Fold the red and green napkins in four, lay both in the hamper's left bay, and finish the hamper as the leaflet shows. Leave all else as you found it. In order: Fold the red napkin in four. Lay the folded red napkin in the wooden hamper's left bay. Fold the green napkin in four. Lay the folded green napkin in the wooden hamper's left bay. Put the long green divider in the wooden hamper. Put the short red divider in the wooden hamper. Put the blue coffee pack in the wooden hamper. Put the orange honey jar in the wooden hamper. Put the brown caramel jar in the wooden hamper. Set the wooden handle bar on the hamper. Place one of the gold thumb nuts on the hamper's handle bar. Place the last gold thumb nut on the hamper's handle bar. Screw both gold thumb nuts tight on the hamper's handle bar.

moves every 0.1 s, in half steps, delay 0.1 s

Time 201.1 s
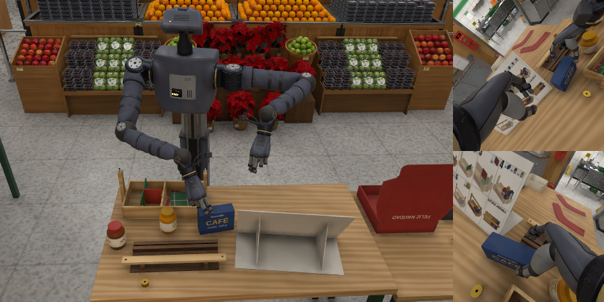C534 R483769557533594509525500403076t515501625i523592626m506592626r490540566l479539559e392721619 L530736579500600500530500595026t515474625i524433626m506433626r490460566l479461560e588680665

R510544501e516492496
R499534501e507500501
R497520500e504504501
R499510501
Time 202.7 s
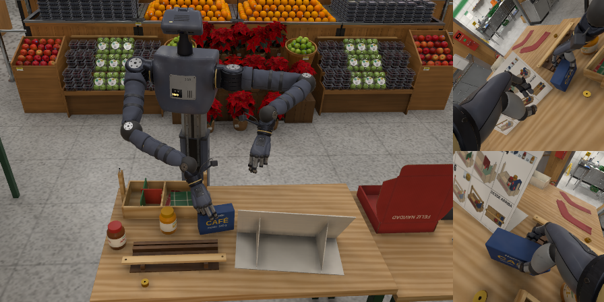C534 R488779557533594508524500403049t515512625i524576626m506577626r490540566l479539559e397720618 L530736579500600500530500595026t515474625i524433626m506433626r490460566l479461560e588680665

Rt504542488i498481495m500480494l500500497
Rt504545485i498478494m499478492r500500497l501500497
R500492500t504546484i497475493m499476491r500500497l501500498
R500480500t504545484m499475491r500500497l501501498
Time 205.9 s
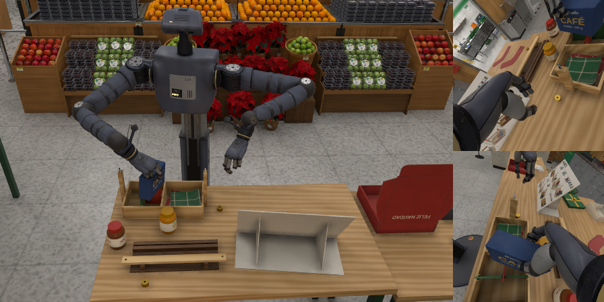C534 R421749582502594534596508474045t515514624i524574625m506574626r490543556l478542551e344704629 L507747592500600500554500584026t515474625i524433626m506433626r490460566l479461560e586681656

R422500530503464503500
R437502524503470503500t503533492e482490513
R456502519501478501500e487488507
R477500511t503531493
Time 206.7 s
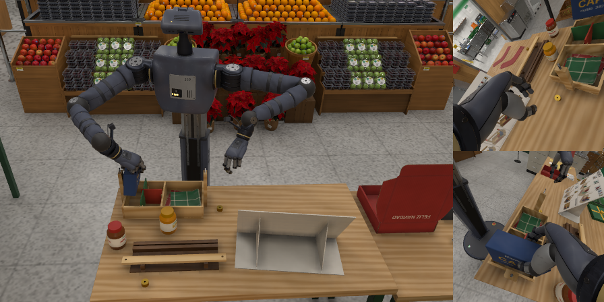C534 R401750590489594534599510503045t515513624i523574625m506574626r490543556l478542551e338702634 L507747592500600500554500584026t515474625i524433626m506433626r490460566l479461560e586681656

hold
R501500501501500501500
R503504500504500501500
R504512499510500501500
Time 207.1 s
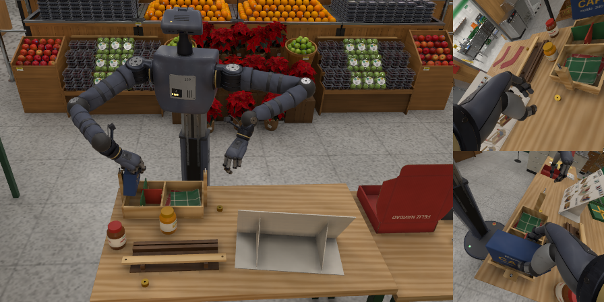C534 R401750589489593534599511504045t515513624i524574626m506574626r490543556l478542551e338702634 L507747592500600500554500584026t515474625i524433626m506433626r490460566l479461560e586681656

R503526497510500501500
R501538499507502501500t503530494
R500544500
R501544501501500499500
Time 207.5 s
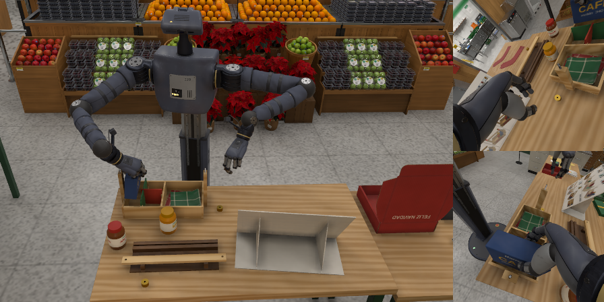C534 R402756589488591540599511504045t515513624i524574626m506574626r490543556l478542551e341705632 L507747592500600500554500584026t515474625i524433626m506433626r490460566l479461560e586681656

R501536501
R500524500
R500510500
hold
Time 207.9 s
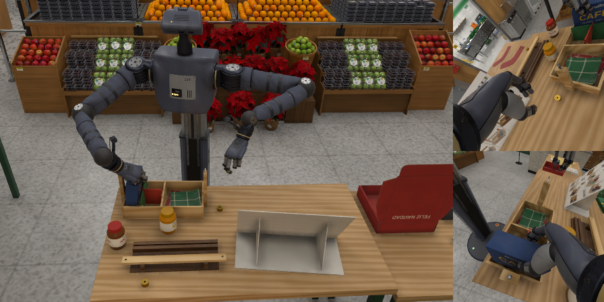C534 R402764589489591540599510504045t515513625i524574626m506574626r490543556l478542551e343709632 L507747592500600500554500584026t515474625i524433626m506433626r490460566l479461560e586681656

hold
R501508501
R501522501
R503536500
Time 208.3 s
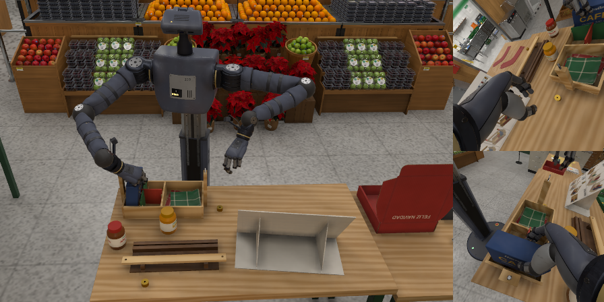C534 R402766590489591540599511504045t515513625i524574626m506574626r490543556l478542551e343709632 L507747592500600500554500584026t515474625i524433626m506433626r490460566l479461560e586681656

R504542499
R504538501
R504528501
R504518501
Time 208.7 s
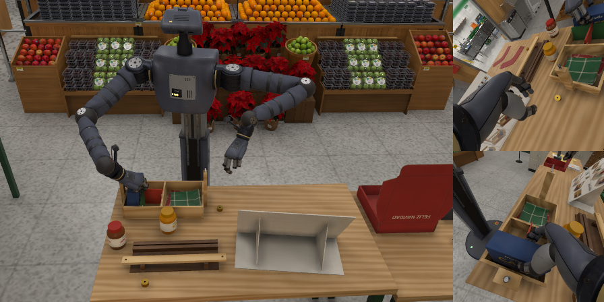C534 R402774589489591540599511504045t515513625i524573626m506573625r490543556l478542551e346713632 L507747592500600500554500584026t515474625i524433626m506433626r490460566l479461560e586681656

R503510500
R503506500t503532493i498487497m500487497
hold
Rt503535491i498486496m500487496
hold
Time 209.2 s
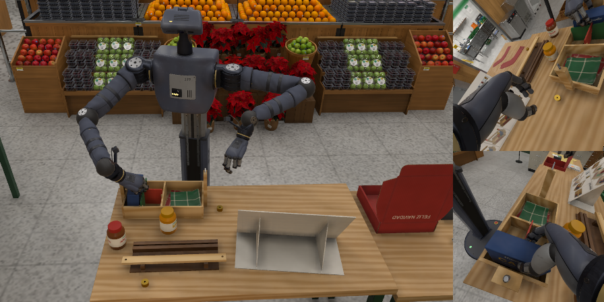C534 R402776589489591540599510504045t514512625i523572626m507572625r490543556l478542551e346714632 L507747592500600500554500584026t515474625i524433626m506433626r490460566l479461560e586681656

R504506501t503527495i499490497m499490497
Rt501509500i500497500m499497500
Rt501500500i500502500m500501500
Rt501499500i500503500m500503500
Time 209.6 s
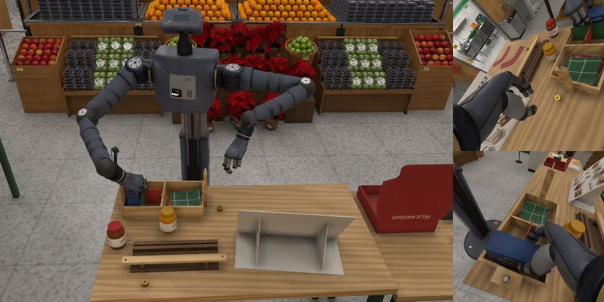C534 R402776589489591540599510504046t514510624i523571625m507572624r490543556l478542551e346714632 L507747592500600500554500584026t515474625i524433626m506433626r490460566l479461560e586681656

Rt501499500i500505500m500505501
Rt501499500i500505500m500507501
Rt501499500i500509500m499513502r500498504l500499504
Rt502501500m499516502r500499503l500499503
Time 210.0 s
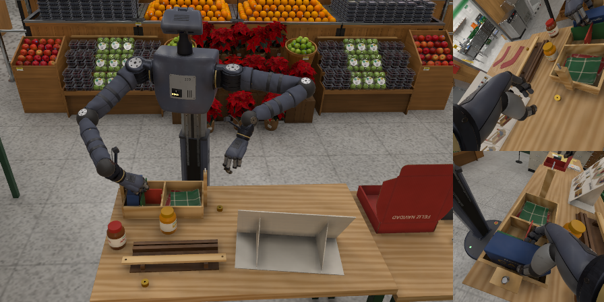C534 R403776589489591540599510504053t514506624i523576625m507572624r490543556l478542551e347714632 L507747592500600500554500584026t515474625i524433626m506433626r490460566l479461560e586681656

Rt502502500m499517502r500498507l501498506
Rt502504500m499518502r500499504l500499503
R504504501t501504500m499519502
R506500500t501504500m499519503r500500502l500500502e499492496
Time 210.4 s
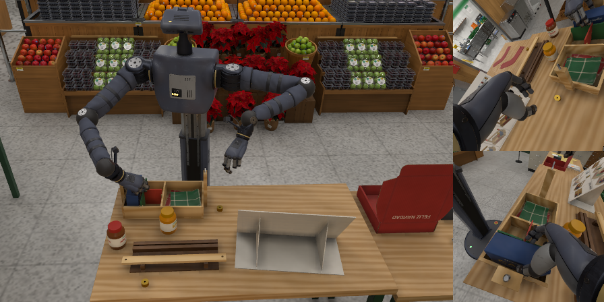C534 R402776589489591540599510504058t515506624i523583625m506576623r490540562l479540556e346714632 L507747592500600500554500584026t515474625i524433626m506433626r490460566l479461560e586681656

R506492500m499519503r500500502
R504480501t500504500m499516502r500500502
R504464501m500494500r500500502l501500502
R501458501m501489499r500500502
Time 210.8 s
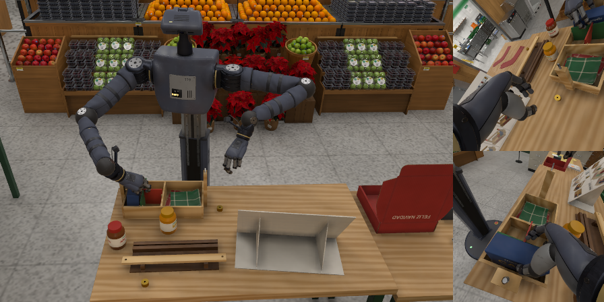C534 R403774589489591540599510504067t516507624i523583625m505595626r490540564l478539558e346712632 L507747592500600500554500584026t515474625i524433626m506433626r490460566l479461560e586682656

R500460500t500504500m501488499
R499476501
hold
hold
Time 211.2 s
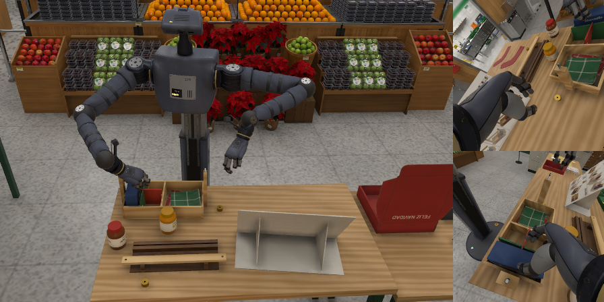C534 R403767589489591540599511504057t516511624i523583625m506584625r490540566l479539559e344709632 L507747592500600500554500584026t515474625i524433626m506433626r490460566l479461560e586682656

hold
R500480500t500495500i500504500m500504500
R501456499t500490500i500509500m500509500
R500430497
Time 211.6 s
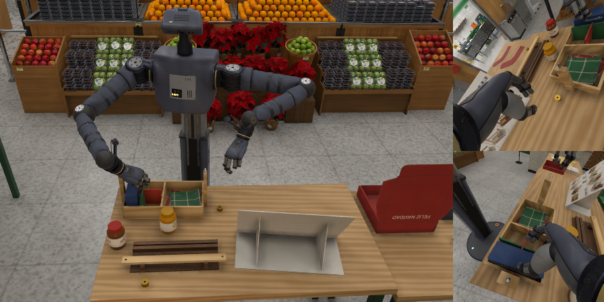C534 R403765589489591540599511504058t515511624i523584625m506584625r490540566l479539559e344709632 L507747592500600500554500584026t515474625i524433626m506433626r490460566l479461560e586682656

R503418494
R521434479493500499500i500502500e506468483
R544462464486500497500
R558498453482502496500
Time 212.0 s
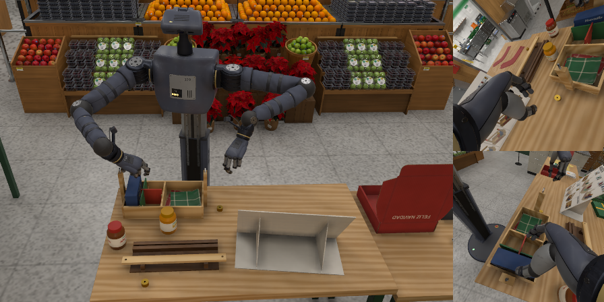C534 R405750587489592538599510504075t515502624i523592625m506592625r490540566l479539559e343703630 L507747592500600500554500584026t515474625i524433626m506433626r490460566l479461560e586681656

R565526446480502494500
R566540444480502494500
R566540444479502493500
R568540446477502494500
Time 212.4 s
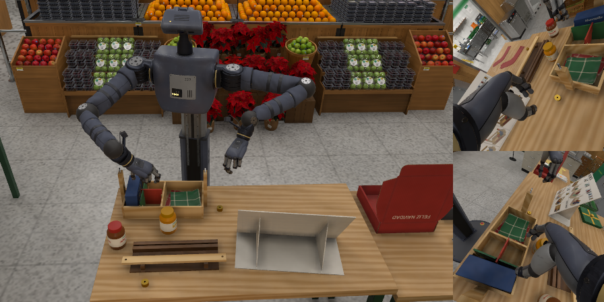C534 R418754576493596526600507501076t515501624i523592625m506592625r490540566l479539559e352705624 L507747592500600500554500584026t515474625i524433626m506433626r490460566l479461560e586681656

R566540447477502494500e554516477
R568540446477500494500e555510478
R566538447477500494500
R555530459482502496500
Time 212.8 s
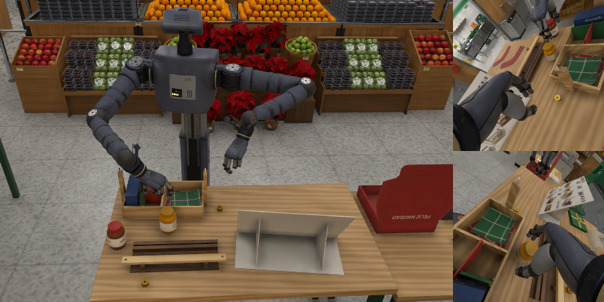C534 R432762563497599510600503499076t515501624i523592625m506592625r490540566l479539559e364708619 L507747592500600500554500584026t515474625i524433626m506433626r490460566l478461560e586681656

R539522471486502497500
R521512484491500497500
R504504496496500499500
hold
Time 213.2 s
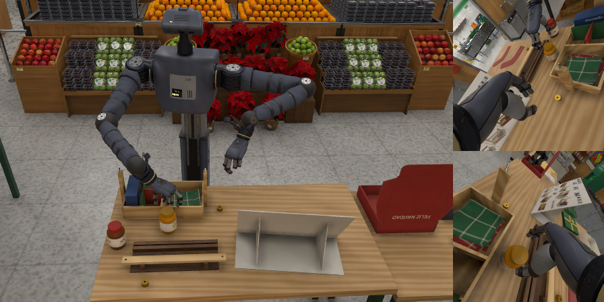C534 R442767556499600501600501499076t515501624i523592625m506592625r490540566l479539559e372710617 L507747592500600500554500584026t515474625i524433626m506433626r490460566l479461560e586681656

hold
R499514493
R499528487
R500540492
